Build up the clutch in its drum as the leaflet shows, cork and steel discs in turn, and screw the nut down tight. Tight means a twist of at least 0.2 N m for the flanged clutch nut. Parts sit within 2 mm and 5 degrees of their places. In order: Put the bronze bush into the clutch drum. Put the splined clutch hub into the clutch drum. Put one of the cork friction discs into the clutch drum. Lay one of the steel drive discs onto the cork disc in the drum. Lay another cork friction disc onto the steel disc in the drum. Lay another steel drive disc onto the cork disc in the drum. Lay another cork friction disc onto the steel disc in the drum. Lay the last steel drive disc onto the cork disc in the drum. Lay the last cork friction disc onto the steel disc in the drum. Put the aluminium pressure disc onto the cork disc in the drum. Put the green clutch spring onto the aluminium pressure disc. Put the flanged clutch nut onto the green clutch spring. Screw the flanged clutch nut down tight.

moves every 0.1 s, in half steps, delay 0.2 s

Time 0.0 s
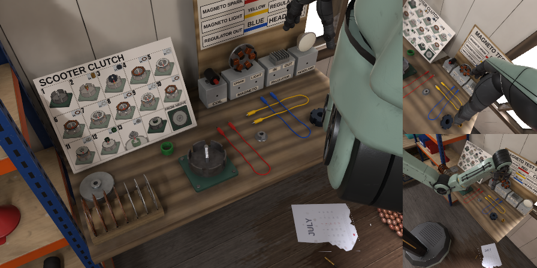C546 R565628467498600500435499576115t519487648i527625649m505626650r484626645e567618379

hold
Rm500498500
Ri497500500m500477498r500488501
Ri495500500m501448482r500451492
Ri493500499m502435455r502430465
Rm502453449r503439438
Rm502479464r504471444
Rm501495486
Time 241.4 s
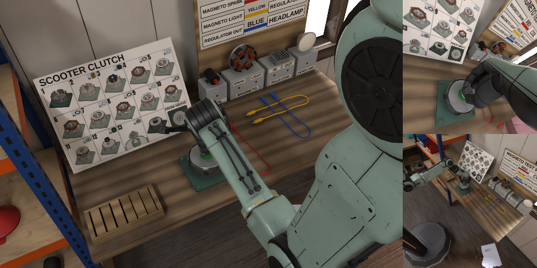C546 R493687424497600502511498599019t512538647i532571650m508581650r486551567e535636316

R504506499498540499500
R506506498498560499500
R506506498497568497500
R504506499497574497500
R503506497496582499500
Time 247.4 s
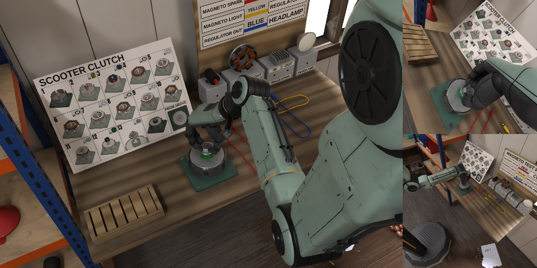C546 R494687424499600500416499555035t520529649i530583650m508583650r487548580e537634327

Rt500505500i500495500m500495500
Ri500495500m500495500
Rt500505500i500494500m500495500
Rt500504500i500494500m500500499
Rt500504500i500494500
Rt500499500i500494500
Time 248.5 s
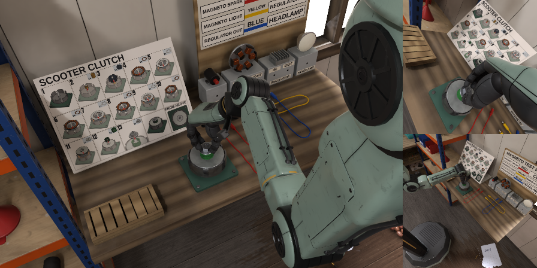C546 R493686424498600500422499563024t519534649i532573651m508580649r487548580e537635323

R504506501499558498500r500500497
R505504503501556498500r500500497
R507504504501542498500r500500497
Rr500501497
Rr500501497
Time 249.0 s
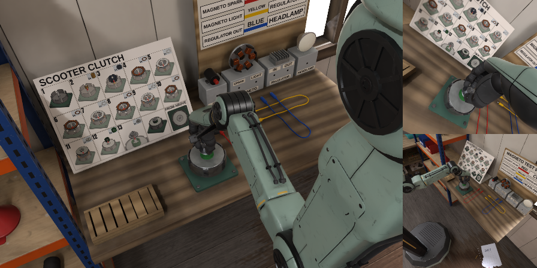C546 R492687423497600501463498593019t514539648i532572650m508582650r487548574e537636316

hold
Rr500501497
R509504503t507518494i497492497m500489496r500500499
Rt506504498i498502499m500497498r500499504
Rt506490501i500511500m500504500r500498508
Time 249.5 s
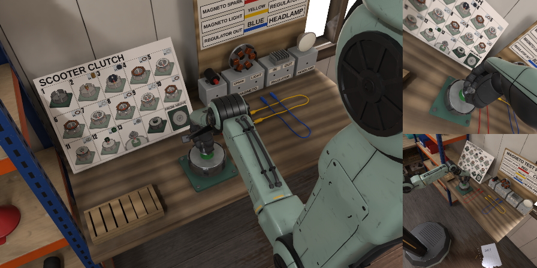C546 R492687423497600501466498594019t514539648i532572650m508582650r487550570e537636315

Rt504486501i500512500m500506500r500498508
Rt503484502i500515501m500508501r500500506
Rt501490501i499511500m500504500
R498500499t500497500i499504500
Ri499499500
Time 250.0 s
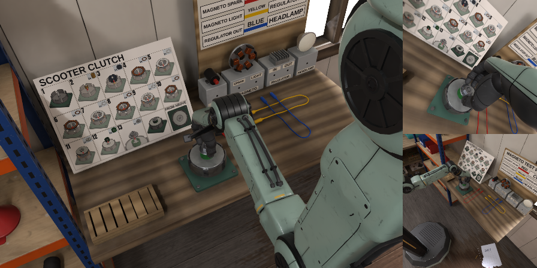C546 R494687424498600501467499594041t519526649i532585650m508587650r487548578e537636316

R500492500500496500500t499501500
R501482502500486500500t500501500
R498474501500478500500
R497468497500472500500
R501464496500468500500
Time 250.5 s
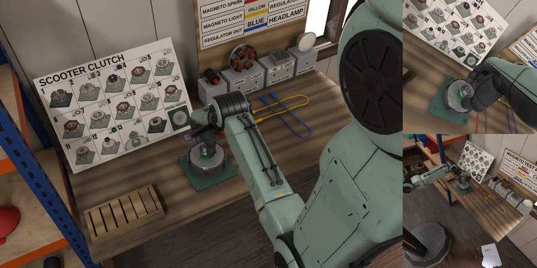C546 R494685424499600501462499593046t519523649i530588650m508588650r487548580e537636316

R505466494498468501500
R506468492498468501500
R506468492500468500500
R506468492500468500500
R505468494498470501500
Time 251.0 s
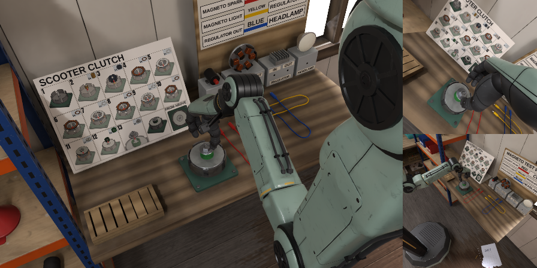C546 R494676422498600500437499578046t520524649i530588650m508588650r487548580e537636320

R503474495498478501500
R503484495498486499500
R501492498498492499500
R500496500498496501500
R500498500
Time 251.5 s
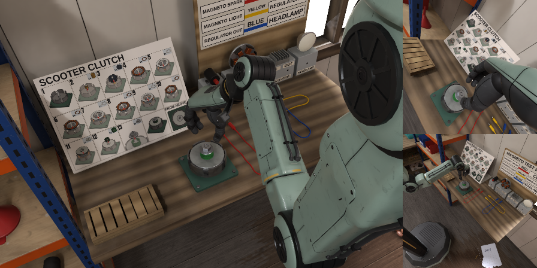C546 R495669420499600500420499560046t520524649i530588650m508588650r487548580e537635325

R500500500500500500500
hold
R500500500
hold
hold
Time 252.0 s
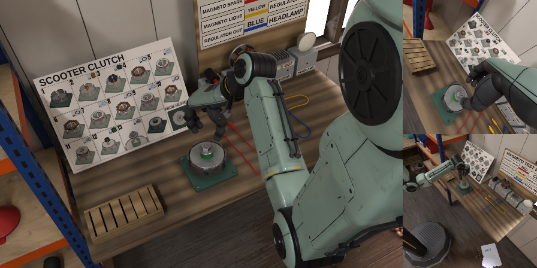C546 R495668420499600499419499559046t520524649i530588650m508588650r487548580e537635325

hold
hold
hold
hold
hold
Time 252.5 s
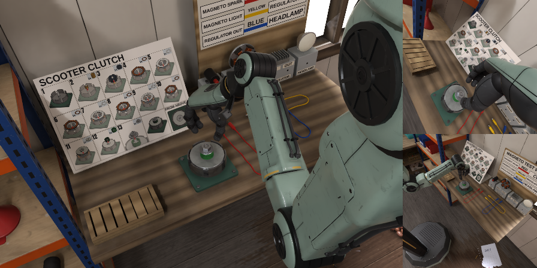C546 R495668420499600499419499559046t520524649i530588650m508588650r487548580e537635325

done
